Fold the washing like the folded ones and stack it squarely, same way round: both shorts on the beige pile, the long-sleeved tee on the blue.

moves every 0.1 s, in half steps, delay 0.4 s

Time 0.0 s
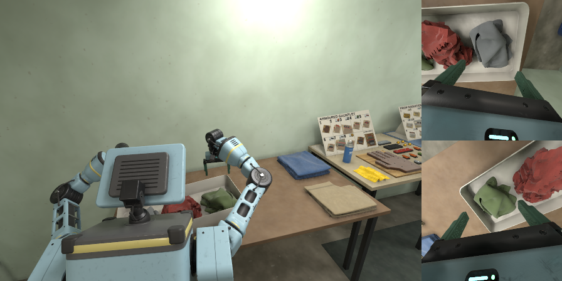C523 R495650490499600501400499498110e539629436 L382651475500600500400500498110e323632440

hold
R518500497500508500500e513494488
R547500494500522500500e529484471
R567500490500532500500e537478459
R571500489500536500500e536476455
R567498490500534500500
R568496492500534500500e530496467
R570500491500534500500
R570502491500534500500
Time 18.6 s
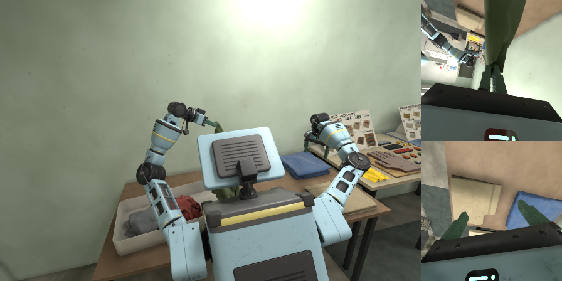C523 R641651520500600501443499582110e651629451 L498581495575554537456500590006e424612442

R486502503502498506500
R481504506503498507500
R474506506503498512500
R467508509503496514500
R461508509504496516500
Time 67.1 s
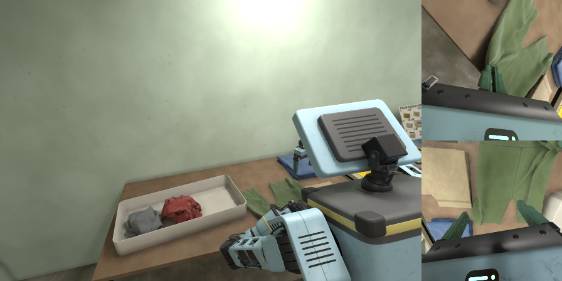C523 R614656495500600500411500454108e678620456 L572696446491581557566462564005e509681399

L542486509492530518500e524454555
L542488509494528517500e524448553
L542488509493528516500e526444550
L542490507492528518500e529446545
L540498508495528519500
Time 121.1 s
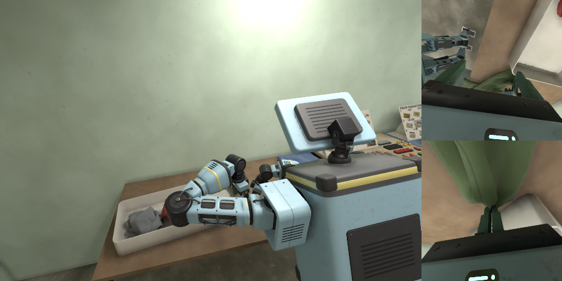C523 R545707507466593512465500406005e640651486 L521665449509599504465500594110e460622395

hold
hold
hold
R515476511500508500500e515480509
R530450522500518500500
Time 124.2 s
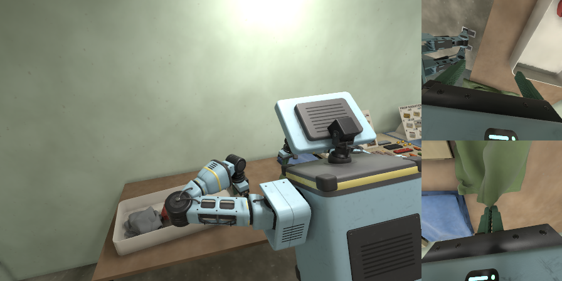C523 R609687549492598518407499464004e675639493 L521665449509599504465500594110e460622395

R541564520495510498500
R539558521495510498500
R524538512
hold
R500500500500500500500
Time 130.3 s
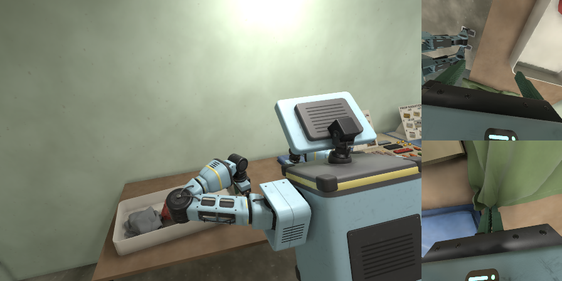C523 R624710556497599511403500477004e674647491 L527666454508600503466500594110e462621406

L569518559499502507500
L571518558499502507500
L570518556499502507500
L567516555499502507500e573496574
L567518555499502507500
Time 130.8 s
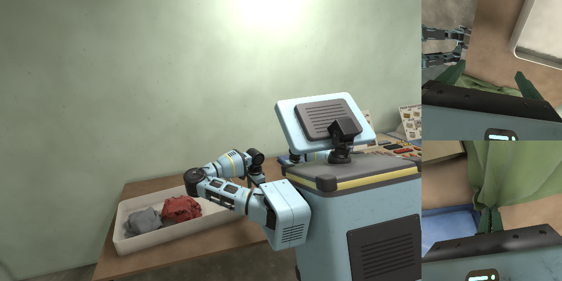C523 R624710556497599510403500477004e674647491 L546670470500600500468500595110e476620437

L570518556499502507500
L570518556499502507500
L565516554500502504500
L539510532499502503500
L511504511
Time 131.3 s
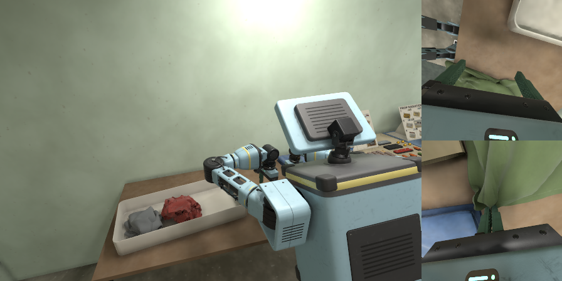C523 R624711556497599510403500477004e674647491 L564675484493600498469500595110e497621457

hold
hold
hold
R504512494497502499500
R508524488495502498500
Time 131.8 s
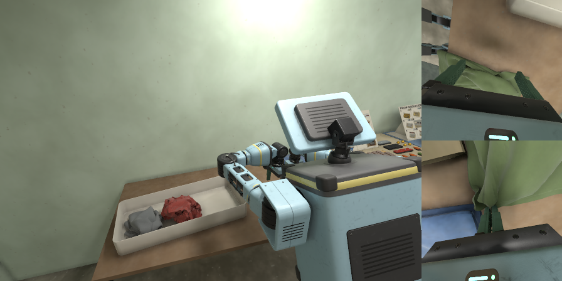C523 R624711556497599510403500477004e674647491 L573677492490599497470500596110e508622463

R507530486493502499500 L500500500
R506526489494502500514
R504516494496502500508
R504506499
R500500500
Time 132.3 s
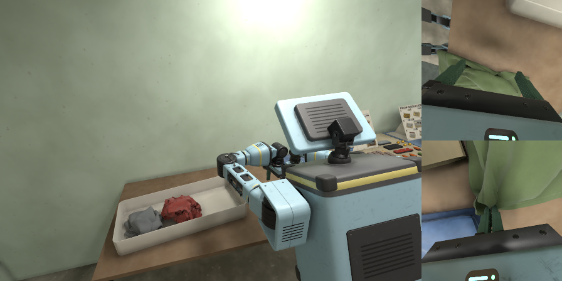C523 R625715555498600507402500478004e674649491 L573678492491600497470500596110e508622463

R500500500500500500512
hold
hold
hold
R500500500500500500512
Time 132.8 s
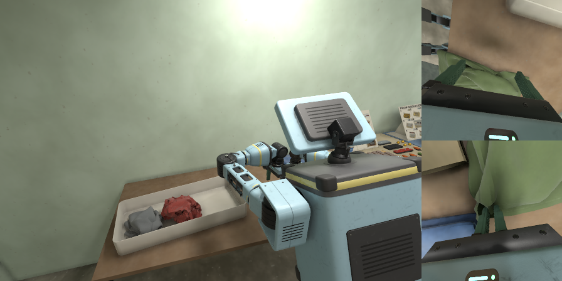C523 R626717554498600505402499479014e673650491 L573677492491600497470500596110e508622463

hold
hold
hold
R500500500500500500512
hold
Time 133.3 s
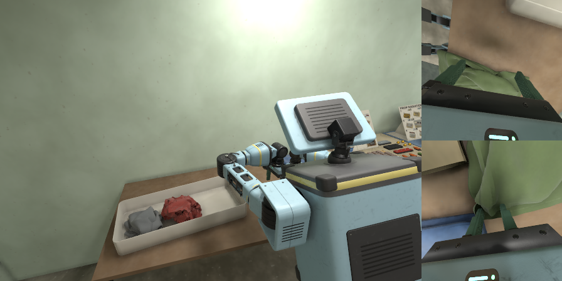C523 R626717554498600505402499479036e673650491 L573677492491600497470500596110e508622463

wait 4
R500502500
R499510498
R501520497
R501524497
R502526499
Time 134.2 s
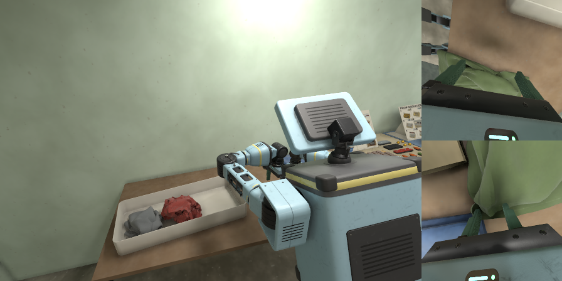C523 R626717554498600505402499479048e673650491 L573677492491600497470500596110e508622463

R500518500
hold
hold
hold
hold
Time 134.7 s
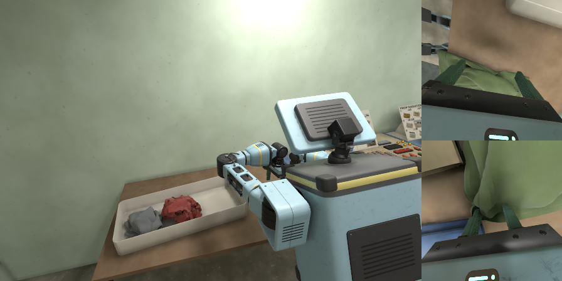C523 R626721553498600505402499479048e672652490 L573677492491600497470500596110e508622463

R501506502500500500493
hold
R502506499
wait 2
R502506499499500498493
hold
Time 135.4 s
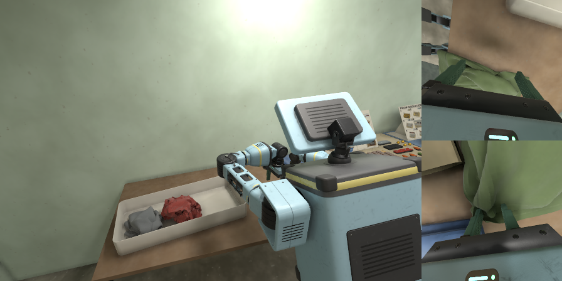C523 R626721553498600505402499479041e672653490 L573677492491600497470500596110e508622463

hold
R503506501502500499492
hold
hold
R504506500499500498493
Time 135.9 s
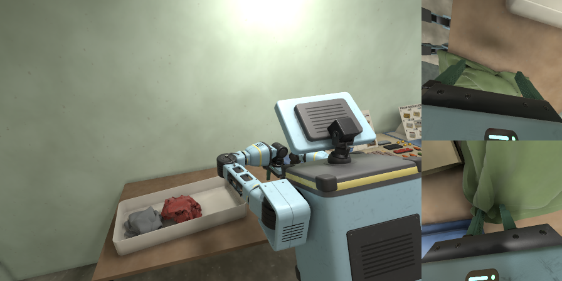C523 R626721553498600505402499479035e672653490 L573677492491600497470500596110e508622463

hold
hold
R502506499500500500492
hold
hold
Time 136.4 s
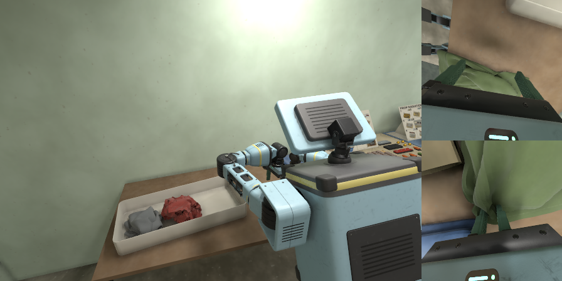C523 R626721553498600505402499479022e672653490 L573677492491600497470500596110e508622463

R504506500499500498494
hold
R502506499
R502506499500502500495
R502506499500502500495
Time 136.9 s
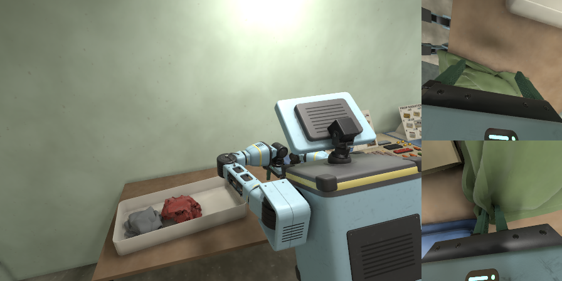C523 R626721553498600505402499479011e673653490 L573677492491600497470500596110e508622463

hold
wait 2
L524506484502488499497
L547514468502476499493
L557516460502470499500e534504514
L556516458501470497497
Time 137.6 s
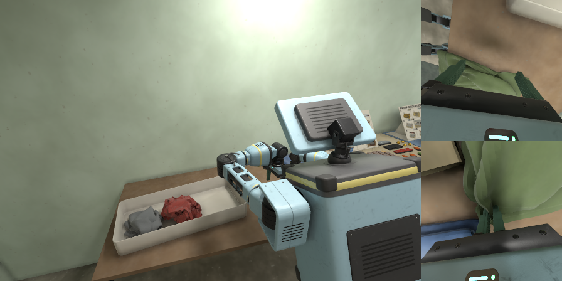C523 R626721553498600505402499479008e673653490 L573677492491600497470500596110e508622463

L555514459501472497500
L554516457499472498497
L556514458501470497500
L556514458501470497496
L555516461501472497500
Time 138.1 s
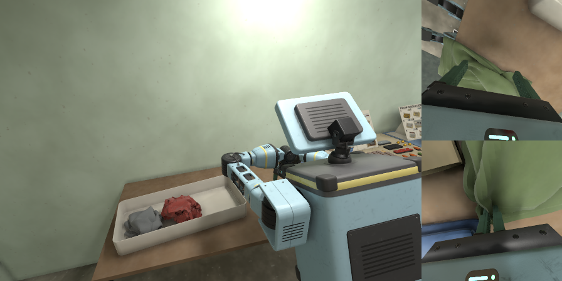C523 R626721553498600505402499479008e672653490 L586681482492600497450499586100e516624467

L556516462501472497497e548508511
L555516461501472497500
L554516463501472497500
L545516473499470496500
L540516486498470494497
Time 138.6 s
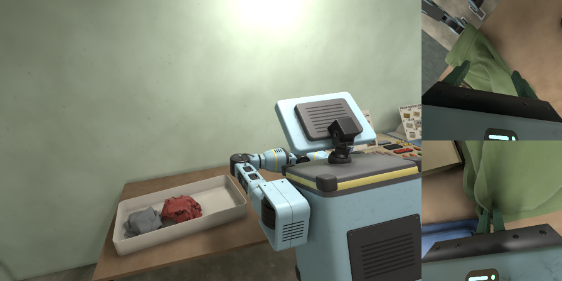C523 R626721553498600505402499479008e672653490 L600685471495600496429499570090e527627470

L534516493497472493507
L532514494497472493500
L534516493497472493500
L534516493498472494496
L533516491496472495500
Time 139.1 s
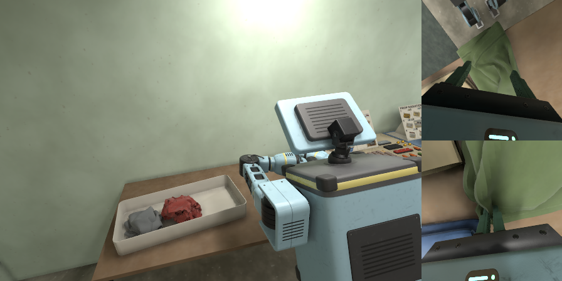C523 R626721553498600505402499479008e673653490 L613689464500600495412502548087e537632471

L533516491495472493496
L534516493497472493500e516514498
L534516493498472494500
L534516493498472494500
L530516494497472493500
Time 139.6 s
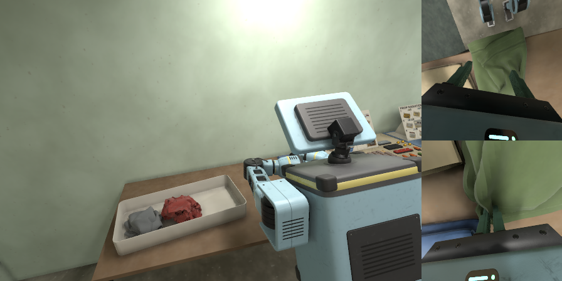C523 R626721553498600505402499479008e673653490 L622693461507599492403508523081e541637470

L518508497498482494500
L504502500499494498503
L500500500
L500500500500502500496
hold
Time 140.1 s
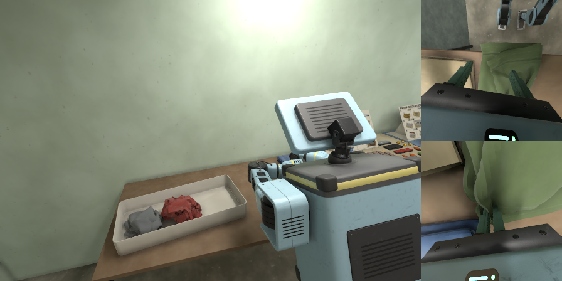C523 R626721553498600505402499479008e672652490 L630697459514599492401514497081e545641470

L500500500500500500500
hold
hold
hold
hold
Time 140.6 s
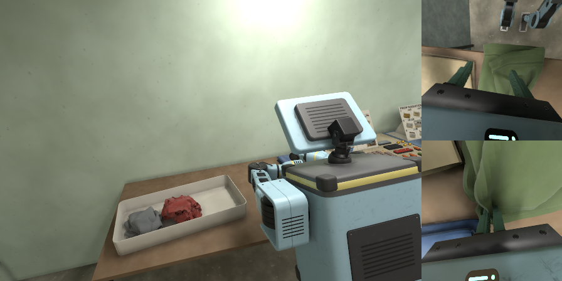C523 R626721553498600505402499479008e672652490 L630697459515599493401515497081e545641470

L501502504
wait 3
L500512504500488504491
L499524507499474509483
L499530507500470511500
L499528509500470511489
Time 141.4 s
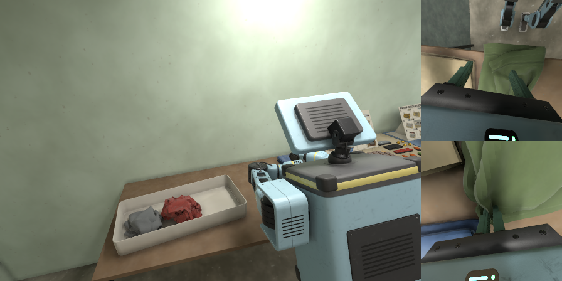C523 R626721553498600505402499479008e672652490 L631697459515599493401514497081e546641470

L501528508499470509500
L500530506499470509492e518506497
L500530504500470511500
L499530507499472509500
L500540504500482504500
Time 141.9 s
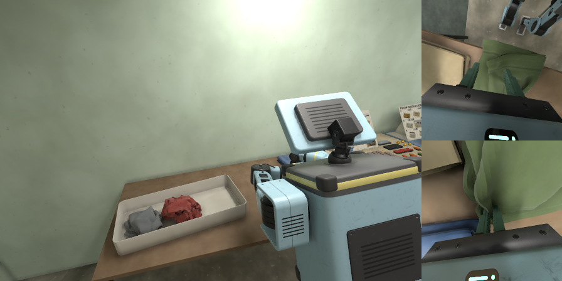C523 R626721553498600505402499479008e672652490 L631704461508600495404506472055e549644469

L501546502
L500548500
L501544502500500500500
L501530502
hold
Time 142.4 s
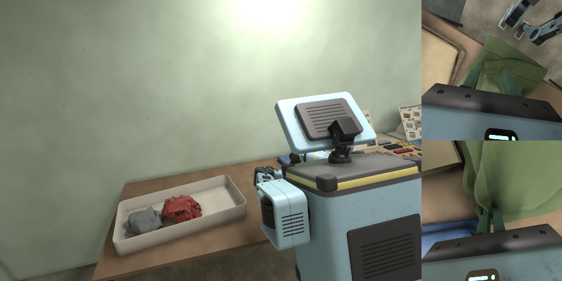C523 R626721553498600505402499479008e672652490 L631714462502600496411500454046e553648467

hold
hold
hold
L500502500500500500493
hold
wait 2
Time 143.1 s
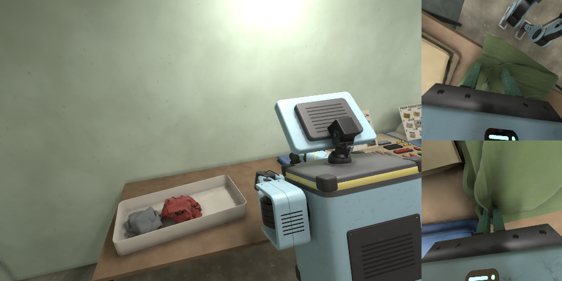C523 R626721553498600505402499479008e672652490 L631720462502600496411500454047e554652466

L501502502500500500493
hold
hold
hold
L500500500500500500493
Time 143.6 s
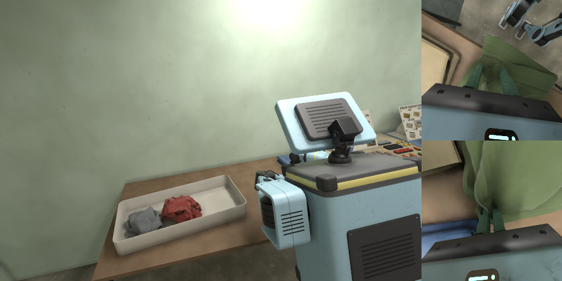C523 R626721553498600505402499479008e672652490 L631720462502600496411500454033e554652466

hold
hold
hold
L500502500500500500493
hold
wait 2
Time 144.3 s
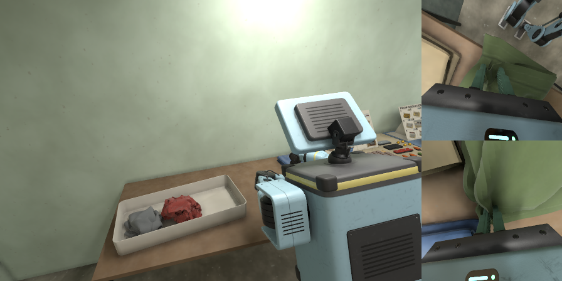C523 R626721553498600505402499479008e672652490 L631720462502600496411499453027e554651466

L501502502500500500493
hold
hold
hold
L500502500500500500495
hold
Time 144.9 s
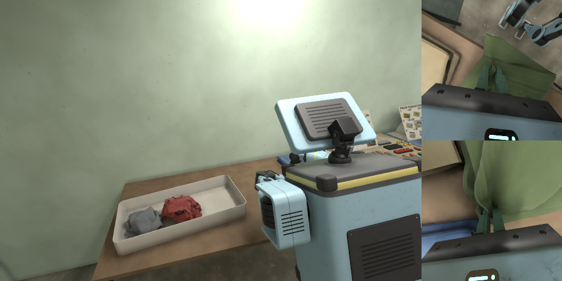C523 R626721553498600505402499479008e672652490 L631720462502600496412499453014e554651466

hold
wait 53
R497488497502500499500 L498488494500506500500
R491470495 L496474491502512499500
R490458496504500500500 L495464487503514501500e497472510
R490456496e516476507 L496462484503514503495
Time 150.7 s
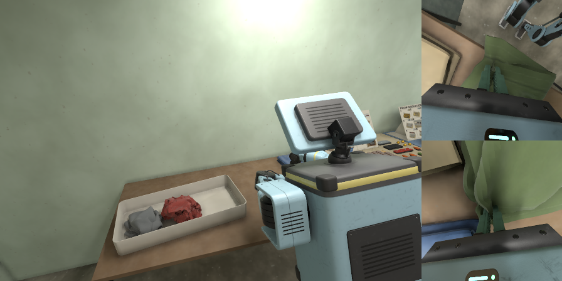C523 R626721553498600505402499479008e672652490 L631720462502600496412500453009e554651466

R491454495503500501500 L498462484503514501500
R491452495503500501500 L498464486503514501500
R490454496504500500500 L496464484503514501500
R490456496 L498466484503512501500
R493472499 L498480490501508502500
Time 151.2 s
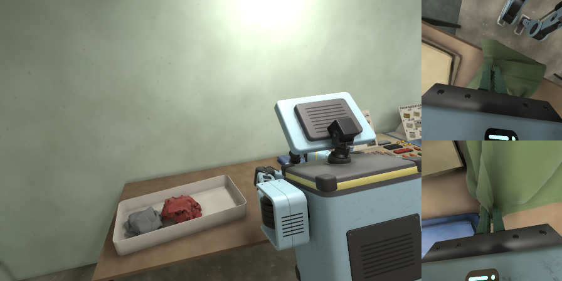C523 R623711552498600508402499479007e676648491 L630712459501600498407500464005e553646468

R498490501
hold
hold
hold
hold
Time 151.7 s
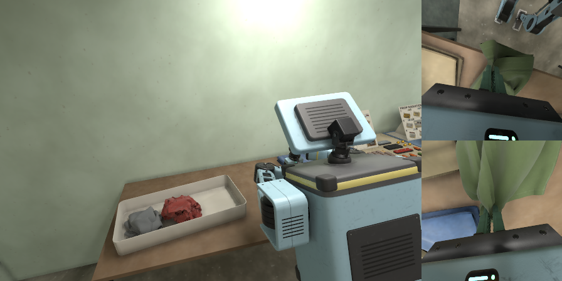C523 R621703551498599510402500479007e678645492 L629705456499600500404500472005e553642469

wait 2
R495472498501506504500 L481470497502506495500
R490444496500510506500 L463440493502514488500
R484430498499510507500 L453426495503518486500e430458509
R481436497497510508500 L453430495504516488500
R484436498499512509500 L454432499504516488500
R488434496499512509500e501470504 L454432499502518488500
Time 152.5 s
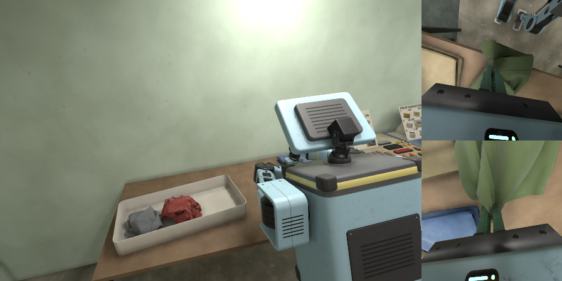C523 R621699550496599510402498482007e679643492 L627701456502600501403503475005e547639470

R486434497499512507500 L455430496504518488500
R487434494499512507500 L455428496504518490500
R496440491500516506500 L447436498507520495500
R507440491503522507500 L441438502510522503500
R511440485505524507500 L435442505510522504500
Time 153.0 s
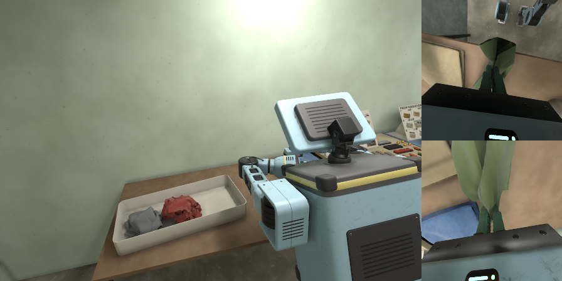C523 R617682550490599509401491492007e679635493 L614682456515599503402515491005e528629470

R510438483504524505500 L433442505510524504500
R508438482504524505500e523472499 L431440506513524506500
R508438482504524505500 L434436507513524506500
R510440481504524505500 L438436508510524504500
R510436483505524507500 L438436508510524504500
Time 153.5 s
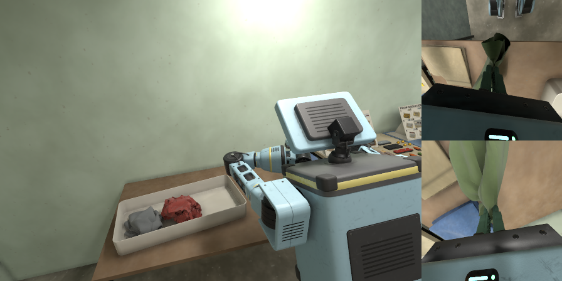C523 R618666546486598513402485509007e684631493 L599665456518598508402517512005e511620465

R511438485504524505500 L436438506513522506500
R509444485504524505500 L437440508513522506500
R505458481505524507500 L438458516514524507500
R504476477506524509500 L438478527513526510500
R504486477506524510500 L440488533513526510500e455506458
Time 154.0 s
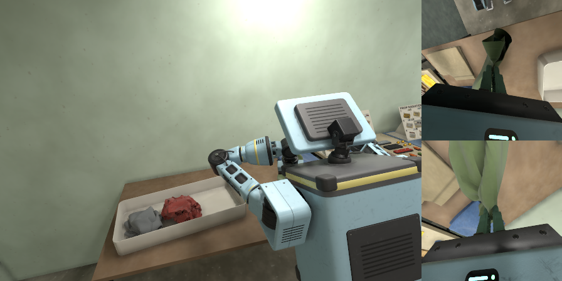C523 R620649542485597521407479530007e688624492 L581648458517597515407511535005e495612455

R503490475506524510500 L440486533515526509500
R502488473504526511500 L439486531517526510500
R502486473504526511500 L439486531515524511500
R503484475506524510500 L440486533515524509500
R503486475506524510500e517494493 L440486533515526509500
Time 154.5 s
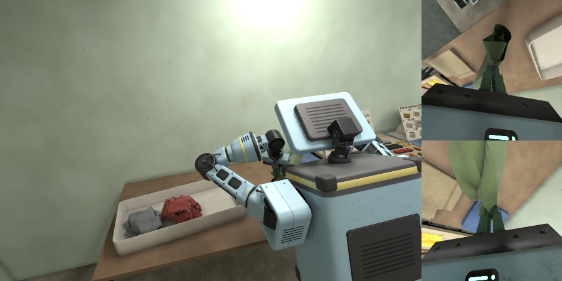C523 R621641536483594529418471548007e693623491 L565640464515596523417499556005e482612443

R503486475506526510500 L440486533515526509500
R502484473506526510500 L443484534515526511500
R502492473504524511500 L452492536513524512500
R499496477503522512500 L465496536512522513500
R497500477501520513500 L472500537512522513500
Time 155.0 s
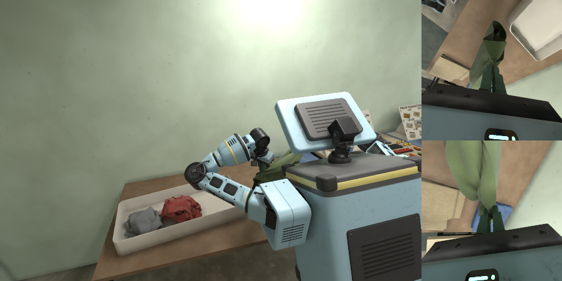C523 R622637529482591538434460564007e698622489 L548636473514593533433484573005e473616432

R497502477503520514500 L472500537512522513500
R497502475503522514500 L472500537512522513500
R497500475503522514500 L473500535512522513500
R497498477503522514500 L473500535512522513500
R497498477503522512500 L473498535512522513500
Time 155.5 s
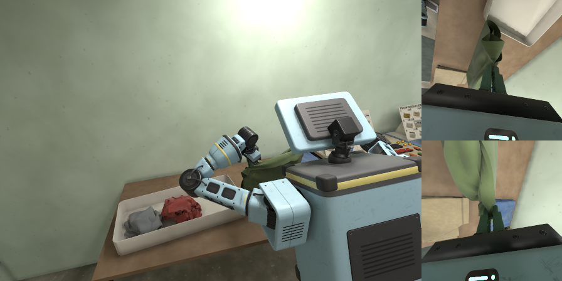C523 R621635523481587545454451574007e700624488 L538635483512591540453469583005e470619427

R497498477503522512500 L474498536512524513500
R495500478503520512500 L475498534512522513500
R497500486501512508500 L484500519507512508500
R500500496 L494498507503504503500
hold
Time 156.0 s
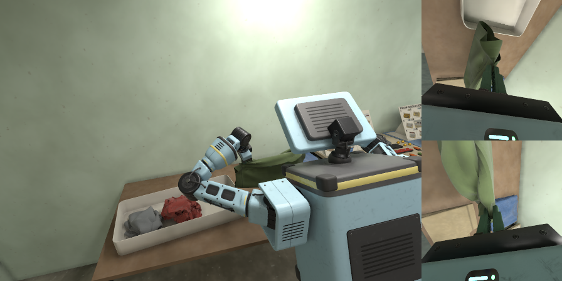C523 R621635517481583552476445580007e700625488 L530635492511588547475457587005e469621425

hold
hold
hold
hold
hold
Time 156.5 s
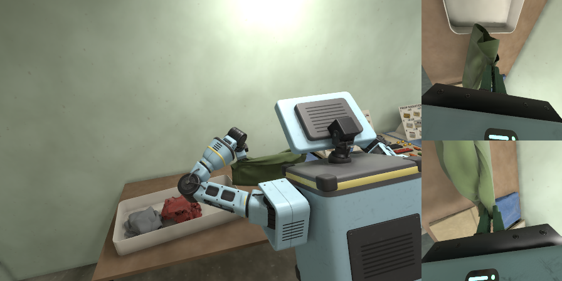C523 R620635514480582554485443581007e699626488 L528635496511586550484452586005e469622425

hold
hold
hold
hold
hold
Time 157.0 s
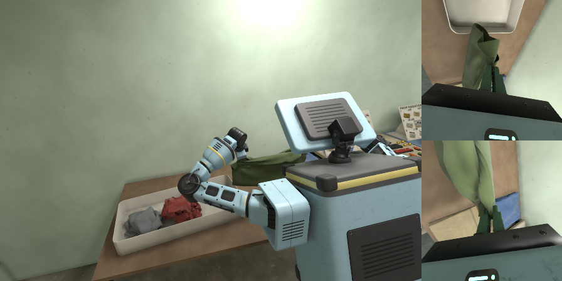C523 R620635514481582554485443581007e699626488 L528635496511586550484452586005e469622425

hold
hold
hold
hold
hold
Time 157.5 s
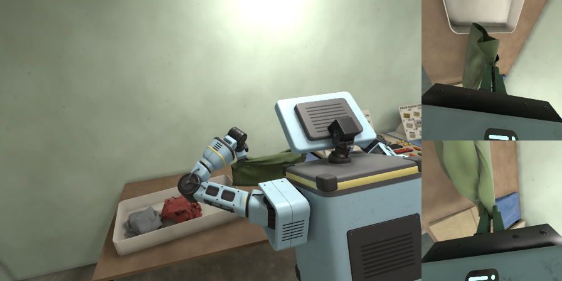C523 R620635514481582554485443581007e699626488 L528635496511586550484452586005e469622425

hold
B500503495
B499509487
B499515478
B499521469
L496500500 B500526461
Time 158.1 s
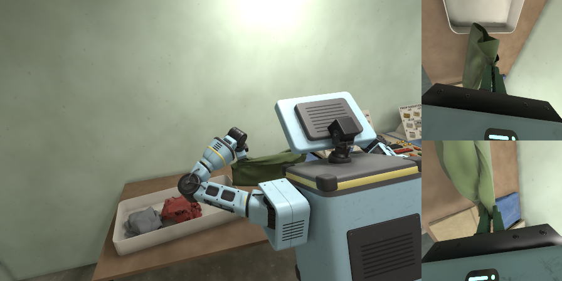C523 R621635514481582554485443581007e700626488 L528635496511586550484452586005e468622425

B500530455
B500532451
B499534448
B499535446
B500536447
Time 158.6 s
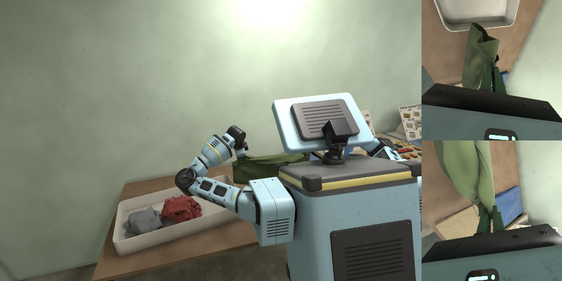C523 R624635509487582556495443582007e700626474 L530635503517586548495452588005e463622440

B500534449
B500531453
B499528457
B499524464
B499518472
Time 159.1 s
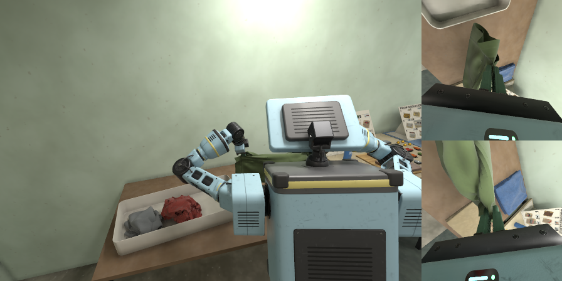C523 R629635501499582558511443581007e696626451 L535635513526586544512452587005e457622464

B500512481
B500506490
hold
hold
hold
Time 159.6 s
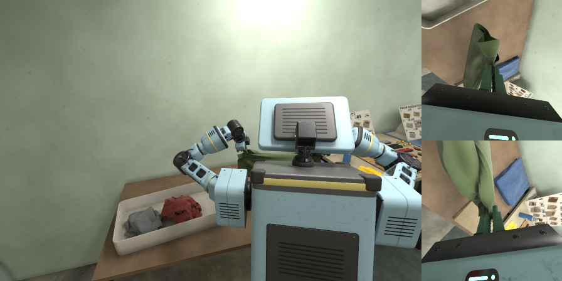C523 R631635495506582557521443579007e692626438 L540635519532586540523452585005e456622480

hold
hold
hold
hold
hold
